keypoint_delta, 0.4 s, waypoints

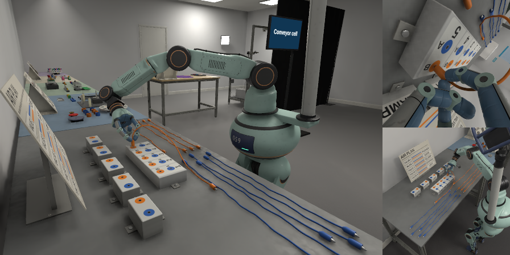R -233 318 859, 51 57 -64, 36 -82 -45, 14, tips 0 28 102, 9 1 142, -8 1 142. Base. Camera 390, 0 30 95, 100 -1 0

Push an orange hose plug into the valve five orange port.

R500502499498505503502495497t500500499i478496485m522496485 B500500500
